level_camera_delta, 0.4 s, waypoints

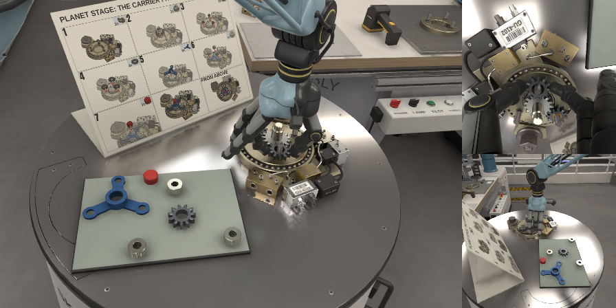R 138 527 605, 1 100 1, -100 1 5, 39, tips 0 -34 175, 30 108 171, 0 28 177, -30 94 177. Base. Camera 584, 5 67 74, 100 -7 0

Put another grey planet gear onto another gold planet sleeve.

R500508500500500500485t500515496i500501499m500479493r500500500
